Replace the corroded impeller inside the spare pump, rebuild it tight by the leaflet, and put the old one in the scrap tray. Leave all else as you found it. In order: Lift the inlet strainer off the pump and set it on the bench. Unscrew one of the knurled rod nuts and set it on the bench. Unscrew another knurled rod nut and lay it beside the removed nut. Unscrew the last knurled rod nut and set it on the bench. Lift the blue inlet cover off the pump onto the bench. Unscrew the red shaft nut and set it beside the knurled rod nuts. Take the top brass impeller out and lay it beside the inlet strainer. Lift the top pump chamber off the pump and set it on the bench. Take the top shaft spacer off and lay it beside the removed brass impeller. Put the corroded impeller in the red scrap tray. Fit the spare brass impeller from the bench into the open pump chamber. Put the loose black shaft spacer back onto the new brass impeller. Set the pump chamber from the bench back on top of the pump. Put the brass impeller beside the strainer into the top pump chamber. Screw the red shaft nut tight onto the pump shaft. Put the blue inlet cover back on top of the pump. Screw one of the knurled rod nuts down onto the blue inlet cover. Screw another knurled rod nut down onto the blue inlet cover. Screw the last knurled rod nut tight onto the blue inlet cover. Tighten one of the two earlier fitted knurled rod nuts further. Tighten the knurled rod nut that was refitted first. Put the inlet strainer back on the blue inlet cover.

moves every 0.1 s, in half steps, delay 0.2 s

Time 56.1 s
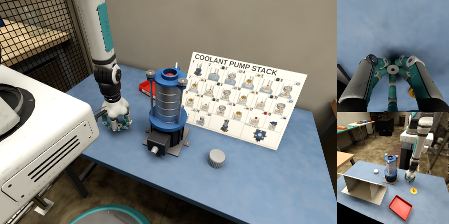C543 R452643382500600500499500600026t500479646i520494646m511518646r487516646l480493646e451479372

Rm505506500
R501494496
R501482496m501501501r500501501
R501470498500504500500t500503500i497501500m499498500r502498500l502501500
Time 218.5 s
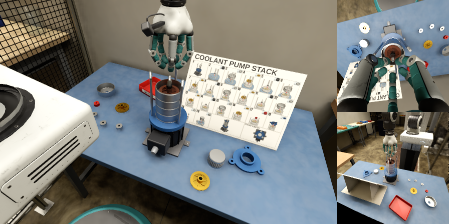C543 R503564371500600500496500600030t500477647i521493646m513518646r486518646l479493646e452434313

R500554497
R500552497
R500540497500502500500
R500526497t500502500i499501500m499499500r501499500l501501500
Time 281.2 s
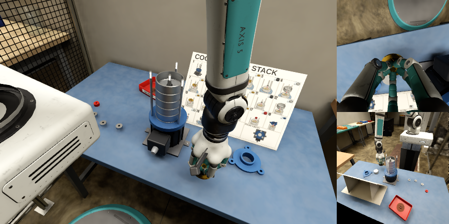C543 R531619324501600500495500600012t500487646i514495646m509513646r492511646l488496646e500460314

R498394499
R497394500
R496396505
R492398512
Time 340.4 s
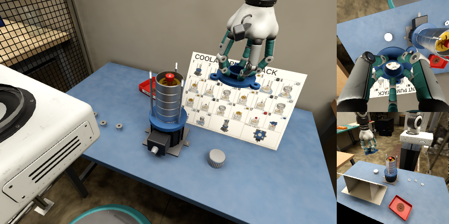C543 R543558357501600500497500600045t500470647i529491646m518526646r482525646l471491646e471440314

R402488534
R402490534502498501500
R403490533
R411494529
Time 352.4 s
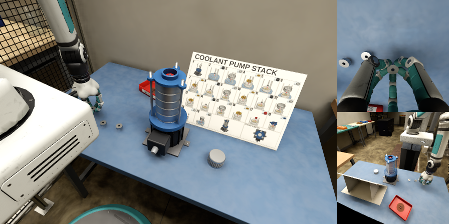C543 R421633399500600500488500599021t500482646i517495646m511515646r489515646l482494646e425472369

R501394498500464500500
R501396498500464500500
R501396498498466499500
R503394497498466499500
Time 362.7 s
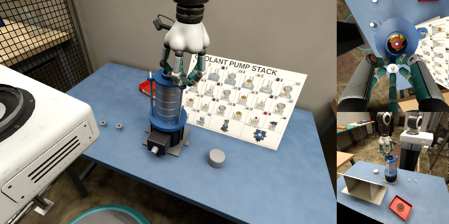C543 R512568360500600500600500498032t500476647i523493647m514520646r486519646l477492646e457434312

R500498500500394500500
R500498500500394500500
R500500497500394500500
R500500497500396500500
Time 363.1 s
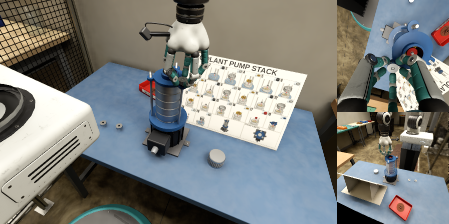C543 R512568360500600500571500570032t500475647i523493647m514520646r486519646l477492646e457434312

R500498497500396500500
R500498497500394500500
R500498497500394500500
R498498499500394500500
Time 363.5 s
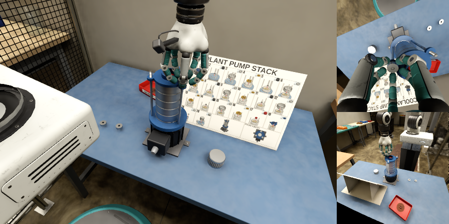C543 R512568360500600500500500600032t500475647i523493647m514520646r486519646l477492646e457434312

R498500499500394500500
R501500498500394500500
R501500498501394498500
R500500497501396498500
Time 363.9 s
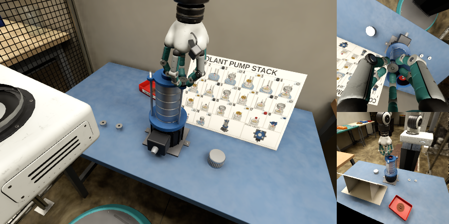C543 R512568360500600500428500570032t500475647i523493647m514520646r486519646l477492646e457434312

R500500497500398500500
R500500497500406500500
R498500499500418500500
R498502499500440500500
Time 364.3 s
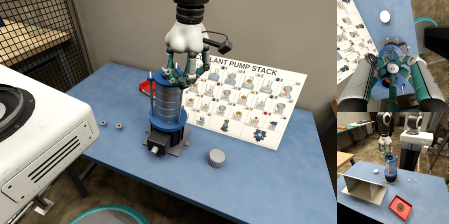C543 R512568360500600500400500499032t500475647i523493647m514520646r486519646l477492646e457434312

R500504497500462500500t500503500i498500500m499499500r501499500l501501500
Rt500506500i495501500m498497500r503496500l504502500
R500500497500504500500
R498500499500520500500t500506500i495502500m497497500r503496500l504501500
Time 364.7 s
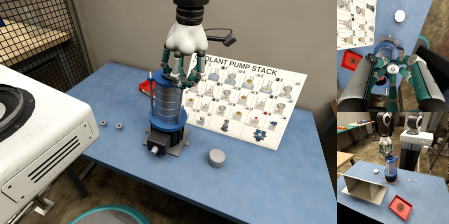C543 R512569360500600500411500453032t500476647i523493647m514520646r486519647l477492646e457435312

R498500499500534500500t500501499i495502500m497497500r500499500l505501500
R500498497500554500500t500500499i500500499m497496500
R500498497500574500500t500502499i498501499m500499500r501498499l501500500
R498500499501592498500t500508497i491504495m496495496r506492496l507502496
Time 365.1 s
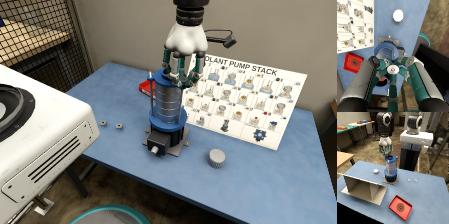C543 R512569360500600500406500465024t500480648i519493648m512517647r488516647l481494647e457435312

R500500497501602498500t500513495i484506492m491490493r510487492l514504492
R500500497502604501500t500515492i480507489m488486489r511484489l518505489
R498498499502604501500r511484489
R498498499500606500500m489486490
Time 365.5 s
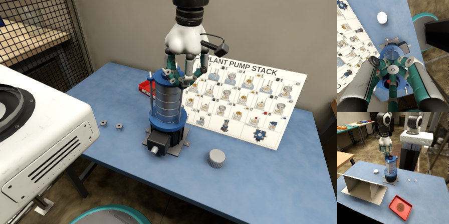C543 R512569360501600500404500529022t500481647i518494647m512515646r489516647l482495646e457435312

R498498499500606500500i482506490
R500498500500606500500
R500498500500604500500
R500498500500604500500
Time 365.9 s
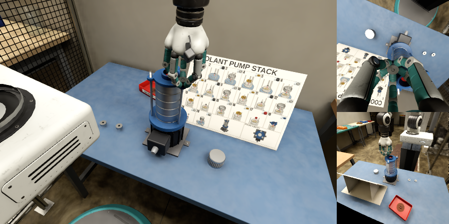C543 R512569359500600500453500588021t500482647i517494647m511515646r489515647l482495646e457435312

R500498500502606501500
R500498500502606501500
R500498500500606500500
R500498500500604500500
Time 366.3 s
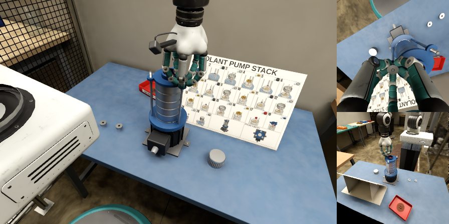C543 R512569359500600500530500595021t500482647i517494647m511515646r489515647l482495646e457435312

R500498500500604500500
R501498498500606500500
R501498498500606500500
R501498498501606498500m489487491l518503490
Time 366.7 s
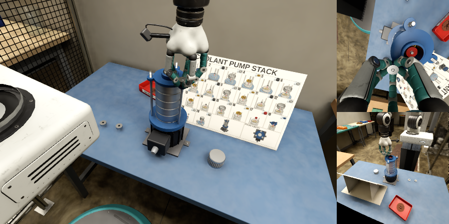C543 R512569360500600500589500546021t500482647i517494647m511515646r489515647l482495646e458435312

R501498498501606498500
R501498498500604500500
R501498498500604500500
R500498497500606500500
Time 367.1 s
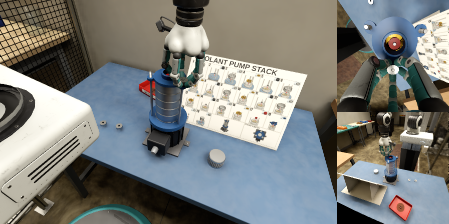C543 R512569360500600500595500469021t500482647i517494647m511515646r489515647l482494646e457435312

R500498497500606500500
R500498497500606500500
R500498497500604500500
R500498497500604500500
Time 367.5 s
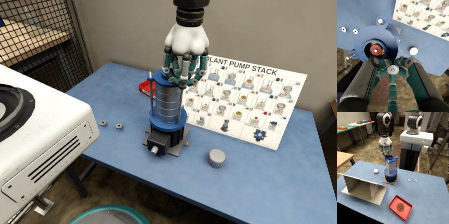C543 R512569360500600500545500411021t500482647i517494647m511516646r489515647l482494646e458435312

R500498497500596500500
R498498499500586500500t500511495i485504492m492489493r510487492l514504492
R498498499500564500500t500504498i494502497m497496497r504495497l506501497
R500498497500542500500t500499500i501500500m499500500r499500500l500499500
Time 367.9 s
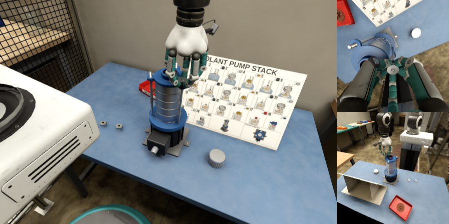C543 R512569360500600500471500404021t500482647i517494647m511516646r489515647l482494646e458435312

R500498497500522500500m500501500r499500500l499499500
R498498499500508500500t500499500r499500500
Ri500500499m500501499r500500499l499499499
Rt500498499i502500499m501502499r499502499l497499499
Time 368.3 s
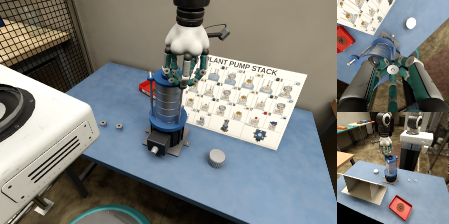C543 R512569360500600500439500420025t500480647i519494647m512517647r488517647l481494647e458435312

R500500497t500496499i504499499m502504499r497504499l495498500
Rm502503500l494498501
Rt500498500m501501500r498502500
Ri501500501m500499501l494498502
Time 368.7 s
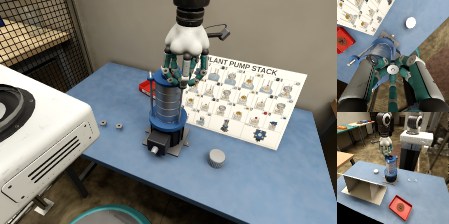C543 R512569360500600500439500421029t500478646i521493646m513519646r487518646l480494645e458435312

Rm499499500l494498502
R498500499m499499500
Rl493498502
hold
R498498499500494500500l493498503
R498496499500480500500
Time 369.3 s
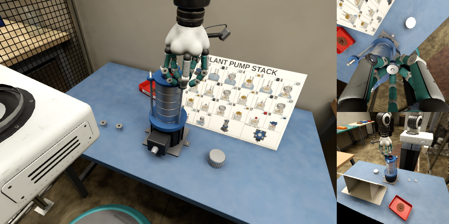C543 R512569359500600500439500421032t500476646i523493647m513519646r485520646l478493645e457435312

R498494499500462500500l493498503
R498496499498438499500l494499503
R498498499498418499500l495500502
R498498499500404500500
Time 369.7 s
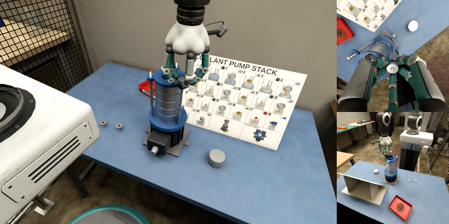C543 R512568359499600500451500413032t500476646i523493647m513519646r485520646l476491646e457435312

R498498499502398501500l501501499
R500496497500396500500m501500500r501500500l504501498
R501496498500394500500
R501498498500394500500l503501499
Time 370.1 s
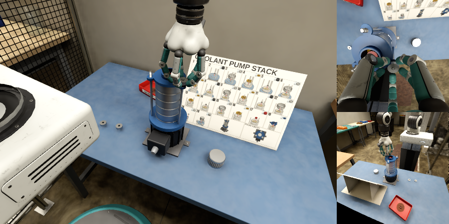C543 R512568360500600500527500404032t500476646i523493647m513519646r485520646l473491648e457434312

R500498497502396501500
R500498497502396501500m500501500
R500498497500394500500
R500500497501394498500
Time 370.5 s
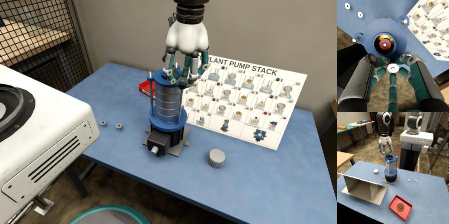C543 R512568360500600500588500452032t500476646i523493647m514519646r486520646l476492646e457434312

R498500499500394500500
R500498497500394500500
R501498498500394500500
R500498497500394500500
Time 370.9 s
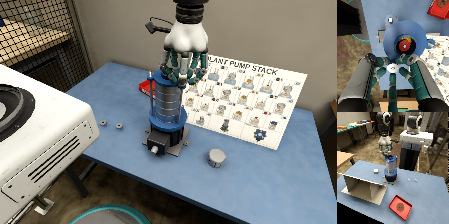C543 R512568359500600500596500529033t500476646i523493647m514520646r486520646l476493646e457434312

R498500499500394500500
R498498499500396500500
R500498497500396500500
R501498498500394500500
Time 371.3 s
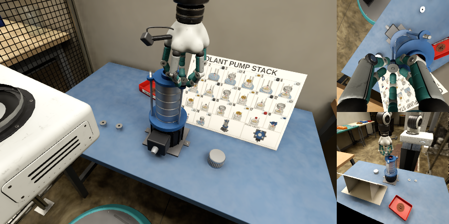C543 R512568359500600500554500584033t500476646i523493647m514520646r486520646l476493646e457434312

R501500498500394500500
R498500499500394500500
R500500497500394500500
R500498497500394500500
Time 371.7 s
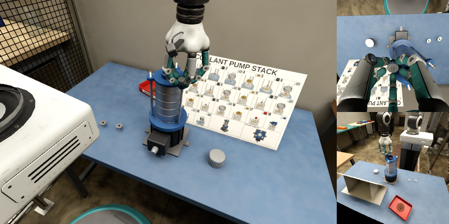C543 R512568360500600500469500595033t500476646i523493647m514520646r486520646l476493646e457434312

R500500497500396500500
R498500499500396500500
R498500499502394501500
R500500497502396501500
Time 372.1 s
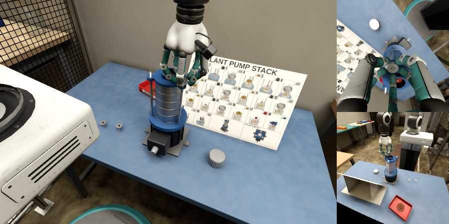C543 R512568359500600500410500545033t500476646i523493647m514520646r486520646l476493646e457434312

R500500497501406498500
R500502497501420498500
R500504497500442500500
R501504498500466500500t500502500i497501499m500499500r500499500l501500500
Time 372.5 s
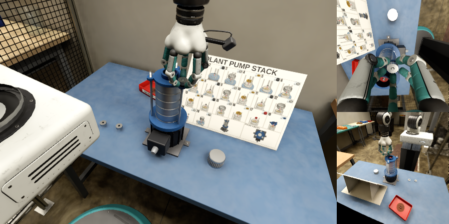C543 R512568360500600500404500473033t500476646i523493647m514520646r486520646l476493646e457434312

R501502498t500505500i494502499m498497500r502497500l504501500
R500500497500504500500
R500498497500520500500t500505500i495501500m498497500r502497500l504501500
R498498499500536500500t500499500i500499500m498497500r502497500l504501500
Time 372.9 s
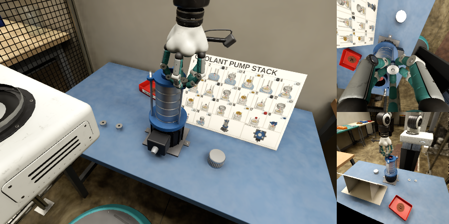C543 R512569360500600500412500453028t500479647i520494646m513518646r487519646l478493646e458435312

R498500499500558500500t500499500i501500500m498497501r502496501l504501501
R497500497500578500500m500501500r499500500l502501500
R500498497500592500500t500506498i492503497m497496497r503496497l505502497
R500498497500600500500t500511495i485505493m492490493r507490493l512504492
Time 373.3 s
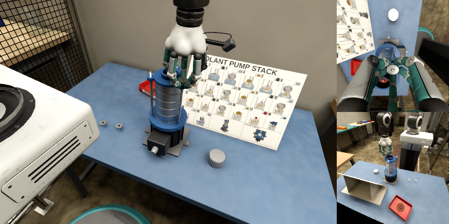C543 R512570360500600500401500485025t500479647i520493647m512516647r488516647l481494648e458435312

R500500497500604500500t500515493i480507489m489485490r511485490l518505489
R500498497500606500500r509486491
R498498499500606500500l517504490
R498498499500606500500
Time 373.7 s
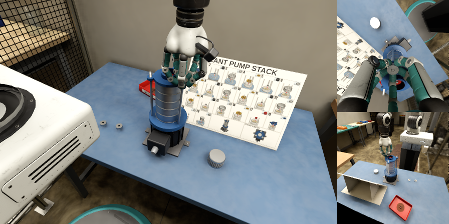C543 R512570359500600500413500548022t500481646i518494646m511515646r489516646l482495646e458435312

R500498497500606500500
R500498497500606500500
R500498497500604500500
R500498497500604500500
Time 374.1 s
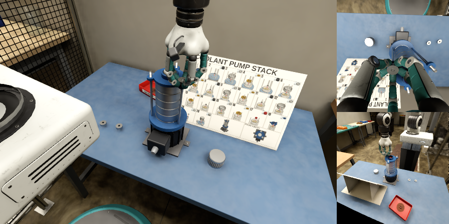C543 R512570359500600500483500599022t500482646i518495646m511515646r489515646l482495646e458435313

R500498497500606500500
R500498497500606500500
R500498497500606500500
R500498497500604500500
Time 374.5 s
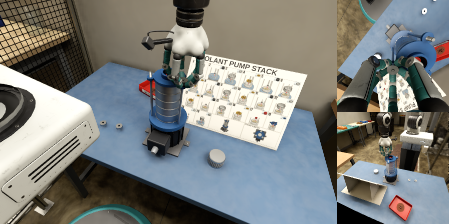C543 R512570360500600500550500587022t500482646i518495646m511515646r489515646l482495646e458435313

R500498497500604500500
R500498497500606500500
R500498497500606500500
R500498497500606500500
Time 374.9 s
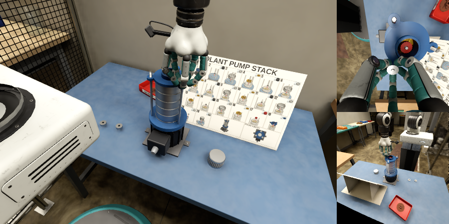C543 R512570360499600500599501516022t500481646i517494646m511515646r489516646l482495646e458435313

R500498497500606500500t500513493i482505489m491487491r510487491l516505491
R500498497500604500500
R500498497498604499500
R498498496498606499500
